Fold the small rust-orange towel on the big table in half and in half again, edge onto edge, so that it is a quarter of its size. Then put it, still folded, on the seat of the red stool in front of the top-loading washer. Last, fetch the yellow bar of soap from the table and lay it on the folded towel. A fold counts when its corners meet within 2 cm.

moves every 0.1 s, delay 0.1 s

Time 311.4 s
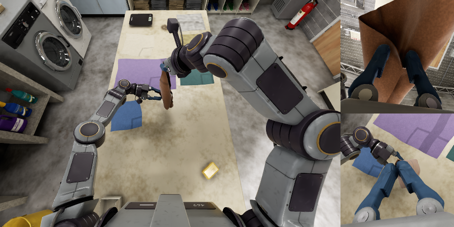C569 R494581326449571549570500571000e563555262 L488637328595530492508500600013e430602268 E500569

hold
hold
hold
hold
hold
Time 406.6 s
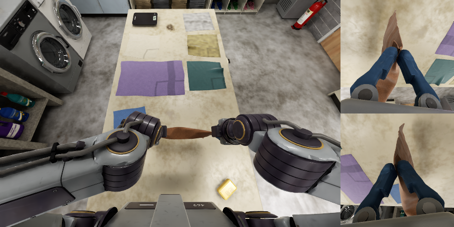C569 R542604271500598517501517402002e589537230 L487604271500599517499483599002e436529234 E500569

hold
hold
hold
hold
hold
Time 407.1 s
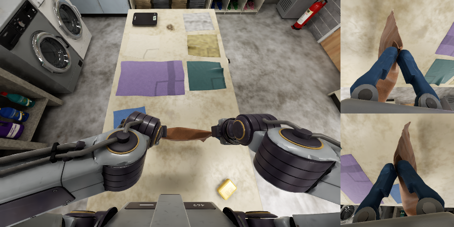C569 R542604271500598517501517402002e589537230 L487604270500599517499483599002e436529234 E500569

hold
hold
hold
hold
hold
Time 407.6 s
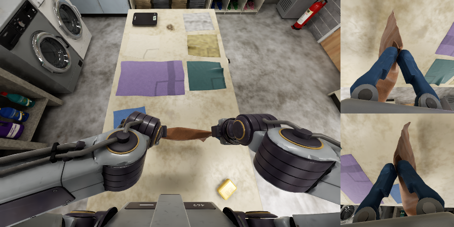C569 R542604271500598517501517402002e589537230 L487604270500599517499483599002e436529234 E500569

hold
hold
hold
hold
hold
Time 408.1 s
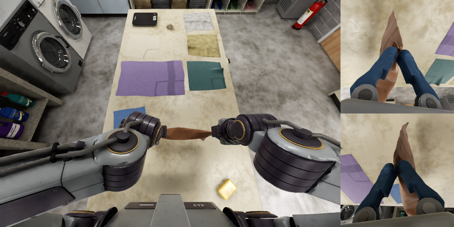C569 R542604271500598517501517402002e589537230 L487604270500599517499483599002e436529234 E500569

hold
hold
hold
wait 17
R500506507499500501500 L499506506499500500500
R500512513497500501500 L499513513497500500500
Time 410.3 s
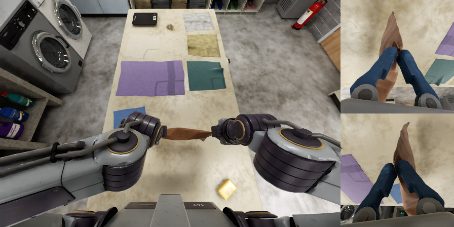C569 R542604271500598517501517402002e589537230 L487604271500599517499483599002e437529234 E500569

R500519522495500501500 L499521522495501500500
R500524526494500500500 L500525527494501500500
R500527529494500500500 L500528529494501500500
R500529530494500500500 L500529530494500500500
R501530531494500500500 L499530531494500500500
